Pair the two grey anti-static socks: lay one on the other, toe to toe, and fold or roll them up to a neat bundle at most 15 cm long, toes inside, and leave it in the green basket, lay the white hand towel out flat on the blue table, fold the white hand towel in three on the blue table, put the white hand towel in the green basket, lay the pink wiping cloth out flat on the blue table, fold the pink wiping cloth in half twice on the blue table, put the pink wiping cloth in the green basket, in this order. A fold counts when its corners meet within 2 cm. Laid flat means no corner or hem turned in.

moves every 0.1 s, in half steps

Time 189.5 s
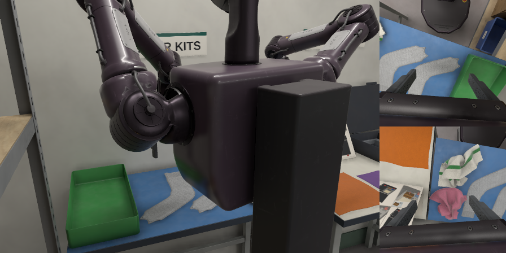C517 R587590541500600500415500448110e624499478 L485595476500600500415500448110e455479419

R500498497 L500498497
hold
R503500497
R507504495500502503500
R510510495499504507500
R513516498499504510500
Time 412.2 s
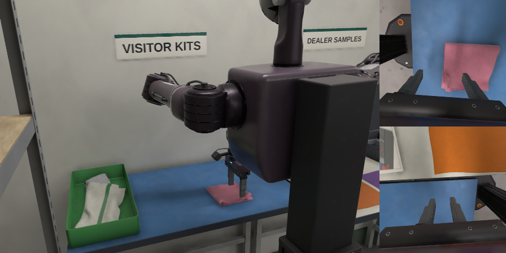C517 R601628529500600500534500406030e670536518 L542644499500600500469500595082e475546493

L504498504500500500460
L507500510500498500460
L511502518
L514502524500498500460
L516500523500498500460
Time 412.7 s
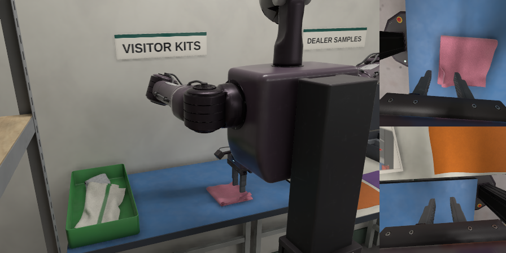C517 R601628529500600500534500406030e670536518 L545644504500600500467500595042e478546494

L518500525500498500460
L518502525501498499460
L514502524501498499469
L511500518
L508502512
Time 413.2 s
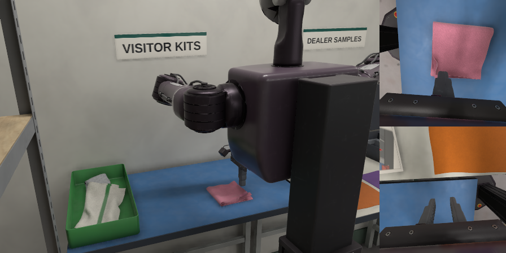C517 R601628529500600500534500406030e670536518 L549645511500600500466500594000e482547496

L505508507
L501514499
L500520497
L500524497
L498522496
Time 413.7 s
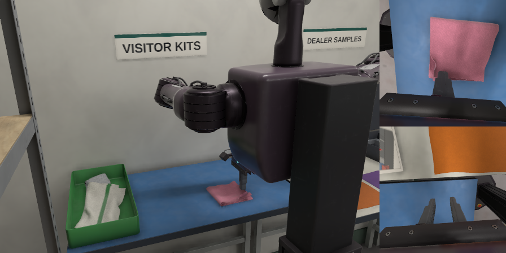C517 R601628529500600500534500406030e670536518 L550650511500600500466500594000e484550497

L500520494
L501518493
L502516489
L505512483e509504502
L505510480
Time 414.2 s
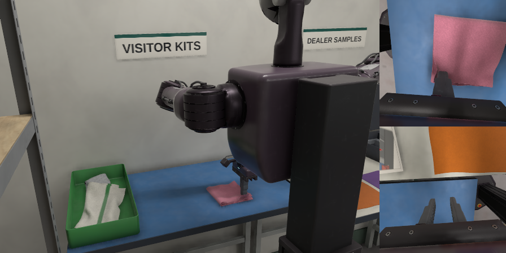C517 R601628529500600500534500406030e670537518 L551655509500600500466500594000e485552497

L504508481
L504508484
L502508489
L501508493
L500506494
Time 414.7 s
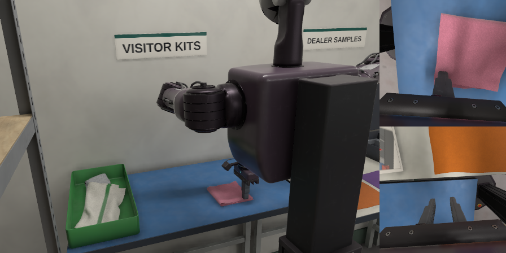C517 R601628529500600500534500406030e670536518 L552656506500600500466500594000e486554497

L500506494
hold
L500502494
L500494494
L498482496500500500540
L494466497500500500540
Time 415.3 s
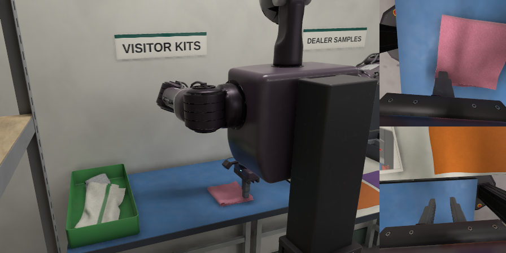C517 R601628529500600500534500406030e670537518 L552654506500600500466500594000e486553497

L490458496500500500540
L486464492500500500540
L477472492500500500540
L474478493500500500540
L474482493500500500540
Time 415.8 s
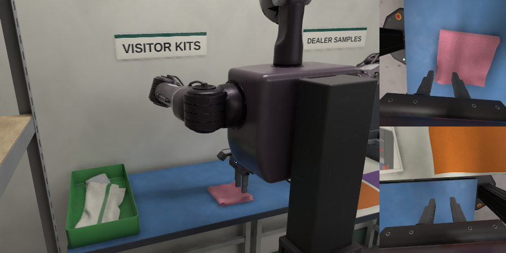C517 R601628529500600500534500406030e670537518 L546645504500600500466500594045e480548495

L478486491500500500540
L483490492500500500530
L491494495
hold
hold
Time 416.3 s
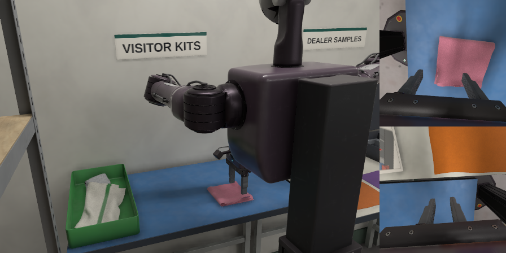C517 R601628529500600500534500406030e670537518 L544644504501600500466500594082e476546494

hold
hold
L497498500
L496498502 B498500500
L497500503 B497501500
L499500504 B496501500
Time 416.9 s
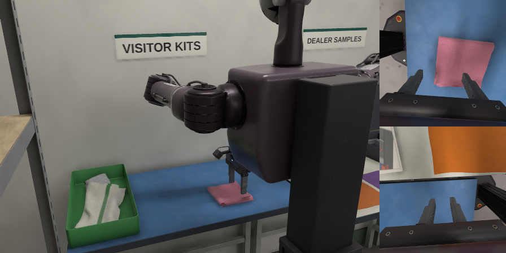C517 R601628528500600500534500406030e670537517 L543644504500600500466500594082e476546493

L498498509 B495501500
L498498511e504494501 B493501500
L496498513e504494501 B492502500
L495500514e507496501 B491502500
L495500517 B490502500
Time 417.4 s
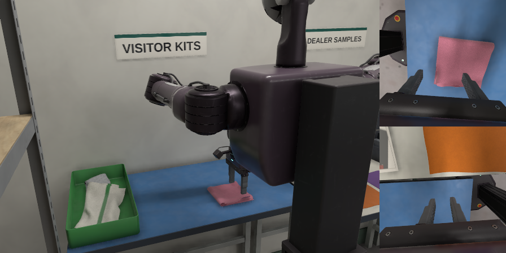C517 R602628524500600500534500406030e671536513 L543644504500600500466500594082e477545489

L496498519500500500500 B490502500
L495498520 B489502500
L494498521 B488502500
L495498523 B487503500
L495498523 B486503500
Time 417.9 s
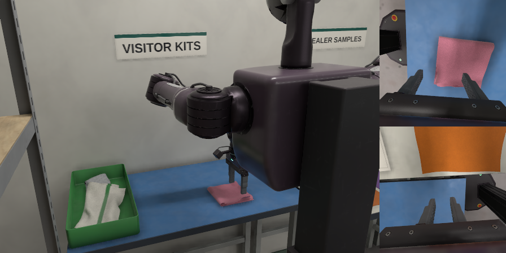C517 R603628518500600500534500406030e672536507 L543644504500600500466500594082e479545483

L493500526 B485503500
L493500529 B485503500
L494498527 B485503499
L493498529 B485503500
L494498530 B484503500
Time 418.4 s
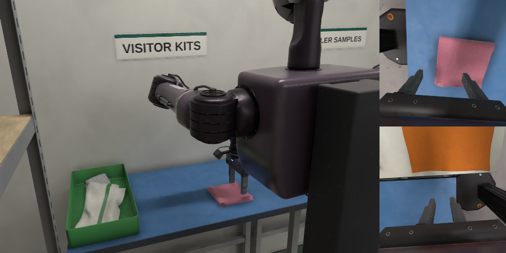C517 R605628509500600500534500406030e674536498 L543644504500600500466500594082e482544475

L494500530 B484503500
L493498529 B484503500
L493498529 B484503500
L491500530 B484503500
L493500529 B484503500
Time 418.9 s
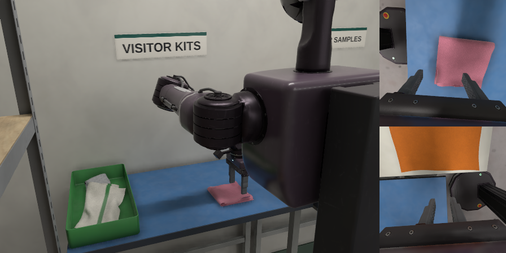C517 R607628500500600500534500406030e675536489 L544644504500600500466500594082e487544467

L494498527 B484504500
L494498527 B484504500
L494498527e519496506 B485503500
L493498526e516494506 B486502500
L495498526 B487503499
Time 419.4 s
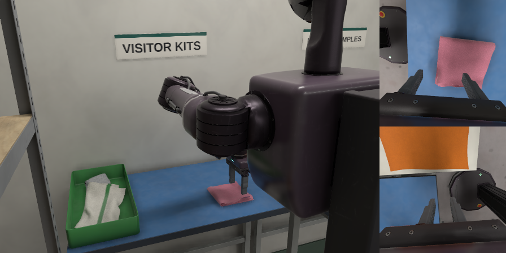C517 R608628492500600500534500406030e677536481 L544644503500600500466500594082e492544460

L495500526 B487503500
L494500521 B487502500
L494498519 B488502500
L495498517 B490502500
L495498517 B491502500
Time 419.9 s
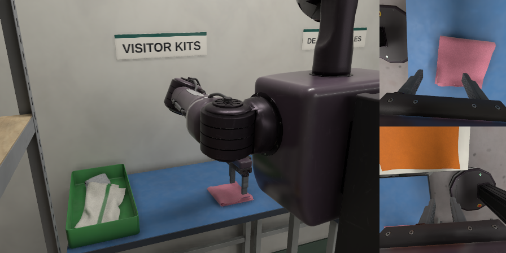C517 R610628485500600500534500406030e678536474 L544644503500600500466500594082e496544455

L496498516 B491502500
L496500513 B492502500
L495498509 B493501500
L497498506 B495501500
L497498506 B496501500
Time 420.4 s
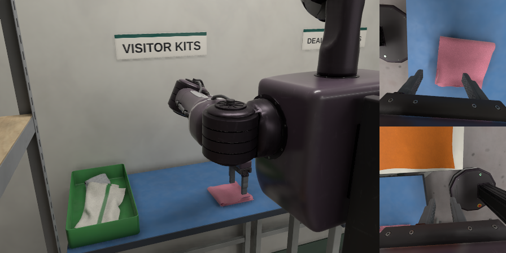C517 R611628481500600500534500406030e679536470 L544644503500600500466500594082e500545451

L499500504 B497501500
hold
L499498499
hold
hold
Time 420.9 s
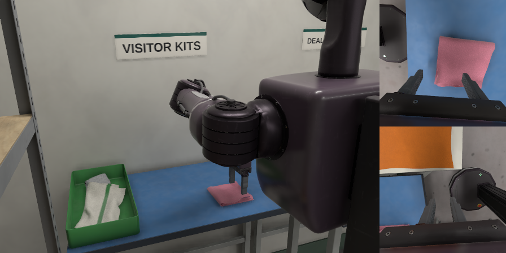C517 R611628480500600500534500406030e679536469 L544644504500600500466500594082e500545451

hold
L498514487500502500494
L498534479
L499546475500502500500
L499548477
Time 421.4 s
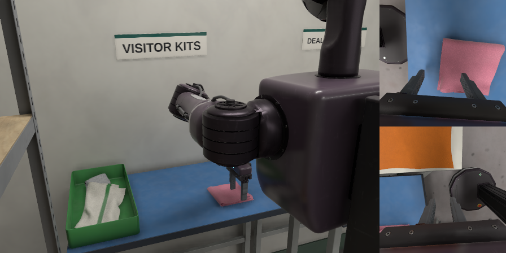C517 R611628480500600500534500406030e679536469 L544650500500600500467500595076e499548450

L498540482500502500500
L495526485
L489512479501502499500
L482504467
L471502449500500500500
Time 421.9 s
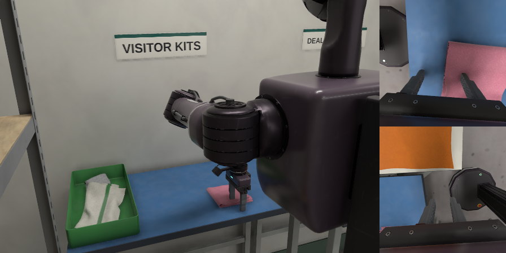C517 R611628480500600500534500406030e679536469 L542657495500600501469500595076e495552449

L464502436
L458502431e447488478
L456502430e447490475
Re499500501 L458502428e446496470
L459502427e446494467
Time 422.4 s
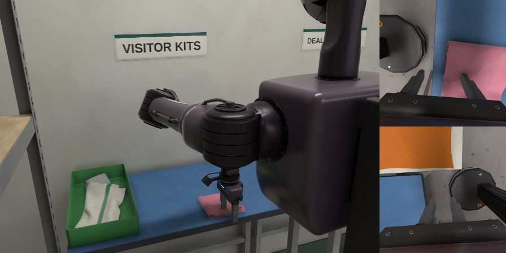C517 R611628480500600500534500406030e679537469 L531657478500600501469499595076e478549441

Re496496504 L459502429
L459502432499500501500
L465504443507500504500
L473506456517500505500
L482508475529500510500
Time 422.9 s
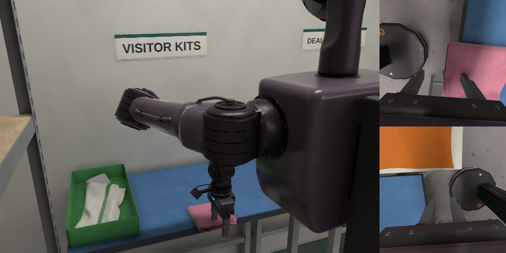C517 R611628480500600500534500406030e679536469 L522657462498600508469491595076e466547432

L488508492542500514500
L492506506549500515500
L495506514550498516500e498548496
L494508521549498515500e504550496
L491508524546500515500e515526514
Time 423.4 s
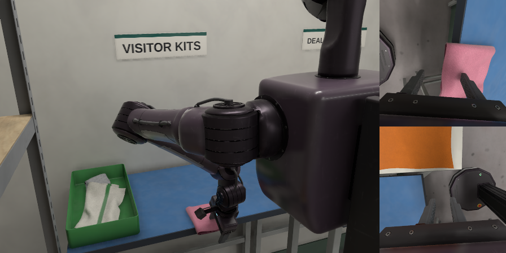C517 R611628480500600500534500406030e679537469 L520660464484585549473448581076e466556430

L487504532534500513500
L487500534523500508500
L489498533
L491496524504500501488
L495496509
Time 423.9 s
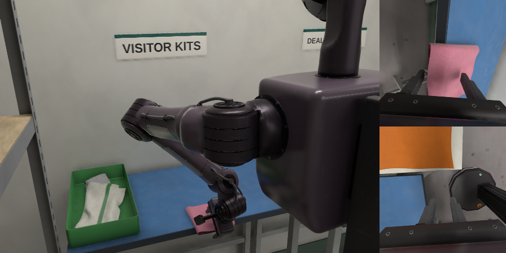C517 R611628480500600500534500406030e679537469 L517661473478573565477432570076e470555435

L501494496501500499477
L504492490
L502492489500500500477
L502494489
L502494489500500500490
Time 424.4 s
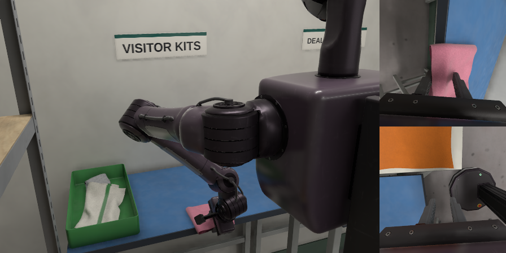C517 R611628480500600500534500406030e679537469 L517659471479573565477432569042e469555434

L502494489500500500488
L502494489500500500490
L502492489500500500490
L502492489500500500490
L502494489500500500490
